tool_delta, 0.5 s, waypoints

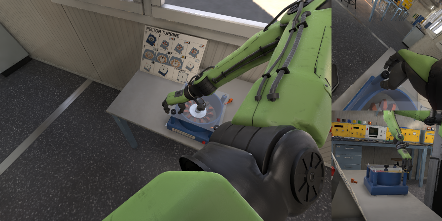R 38 575 365, 0 100 0, -98 0 21, 39, tips 15 20 124, 24 74 126, 6 74 125, -10 41 66. Base. Head -37 57. Camera 747, 0 84 54, 100 0 0

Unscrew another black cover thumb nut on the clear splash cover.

R500500497508506567499t500500500i500500500m500501499r500500500 B500500500
